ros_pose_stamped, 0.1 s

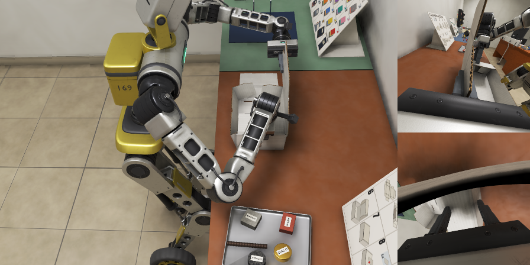R 365 -27 95, 1 39 -92, 1 -92 -39, 62. L 435 200 165, 2 -98 -21, -100 -2 -3, 3. Base. Camera 298 -1066 1221, -11 67 -74, 99 8 -7
right_pose: {position: {x: 0.3647, y: -0.0270, z: 0.0949}, orientation: {x: -0.980, y: -0.002, z: -0.003, w: 0.197}}
right_gripper: {position: 0.0620}
left_pose: {position: {x: 0.4353, y: 0.2001, z: 0.1652}, orientation: {x: 0.548, y: -0.550, z: 0.458, w: 0.433}}
left_gripper: {position: 0.0025}
base: {forward: 0.0000, left: 0.0000, turn_left: 0.000}

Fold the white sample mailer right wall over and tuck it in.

right_pose: {position: {x: 0.3647, y: -0.0304, z: 0.0826}, orientation: {x: -0.985, y: -0.002, z: -0.001, w: 0.173}}
right_gripper: {position: 0.0610}
left_pose: {position: {x: 0.4355, y: 0.1999, z: 0.1655}, orientation: {x: 0.548, y: -0.549, z: 0.458, w: 0.434}}
left_gripper: {position: 0.0000}
